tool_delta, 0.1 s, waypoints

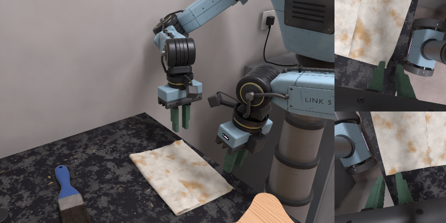R 37 438 752, 3 100 -4, -86 1 -52, 22. L 150 435 575, -11 98 17, 82 -1 57, 21. Camera 1379, 0 46 89, 100 0 0

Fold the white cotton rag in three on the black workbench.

R503494535 L496498534500501500500
